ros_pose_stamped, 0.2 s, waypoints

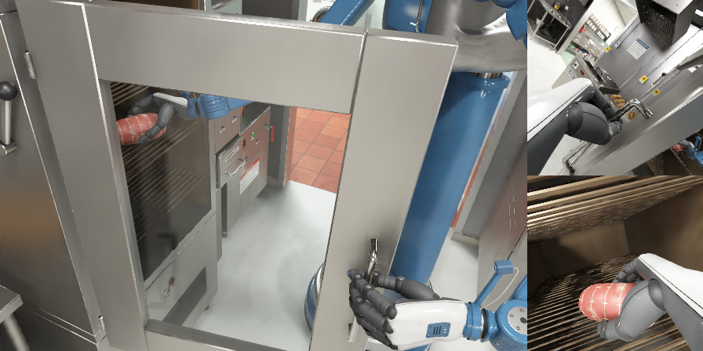R 953 -246 1108, 81 6 -59, 22 -95 22, 84, tips 22 11 177, 30 117 178, 6 117 178, -18 111 172, -39 113 155. L 617 585 1155, 28 -95 -15, -96 -28 -2, 0, tips 21 -66 173, 27 -77 179, 6 -67 176, -18 -75 174, -39 -85 156. Camera 1023 1045 1784, -31 -76 -57, -94 35 4
right_pose: {position: {x: 0.9534, y: -0.2461, z: 1.1085}, orientation: {x: 0.878, y: 0.151, z: 0.453, w: 0.045}}
right_gripper: {position: 0.0844}
right_thumb: {thumb_x: 0.0225, thumb_y: 0.0114, thumb_z: 0.1768}
right_index: {index_x: 0.0299, index_y: 0.1169, index_z: 0.1780}
right_middle: {middle_x: 0.0056, middle_y: 0.1173, middle_z: 0.1777}
right_ring: {ring_x: -0.0178, ring_y: 0.1112, ring_z: 0.1723}
right_little: {little_x: -0.0391, little_y: 0.1132, little_z: 0.1546}
left_pose: {position: {x: 0.6171, y: 0.5848, z: 1.1555}, orientation: {x: 0.605, y: -0.460, z: 0.524, w: 0.384}}
left_gripper: {position: 0.0000}
left_thumb: {thumb_x: 0.0210, thumb_y: -0.0659, thumb_z: 0.1733}
left_index: {index_x: 0.0275, index_y: -0.0772, index_z: 0.1793}
left_middle: {middle_x: 0.0061, middle_y: -0.0673, middle_z: 0.1762}
left_ring: {ring_x: -0.0183, ring_y: -0.0747, ring_z: 0.1736}
left_little: {little_x: -0.0394, little_y: -0.0846, little_z: 0.1557}

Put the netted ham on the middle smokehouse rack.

right_pose: {position: {x: 0.9531, y: -0.2458, z: 1.1041}, orientation: {x: 0.879, y: 0.149, z: 0.452, w: 0.042}}
right_gripper: {position: 0.0839}
right_thumb: {thumb_x: 0.0221, thumb_y: 0.0129, thumb_z: 0.1768}
right_index: {index_x: 0.0294, index_y: 0.1178, index_z: 0.1780}
right_middle: {middle_x: 0.0060, middle_y: 0.1183, middle_z: 0.1777}
right_ring: {ring_x: -0.0178, ring_y: 0.1132, ring_z: 0.1723}
right_little: {little_x: -0.0391, little_y: 0.1157, little_z: 0.1546}
left_pose: {position: {x: 0.6161, y: 0.5885, z: 1.1526}, orientation: {x: 0.611, y: -0.451, z: 0.522, w: 0.388}}
left_gripper: {position: 0.0006}
left_thumb: {thumb_x: 0.0263, thumb_y: -0.0954, thumb_z: 0.1583}
left_index: {index_x: 0.0282, index_y: -0.0532, index_z: 0.1691}
left_middle: {middle_x: 0.0067, middle_y: -0.0611, middle_z: 0.1725}
left_ring: {ring_x: -0.0181, ring_y: -0.0723, ring_z: 0.1725}
left_little: {little_x: -0.0367, little_y: -0.0765, little_z: 0.1532}
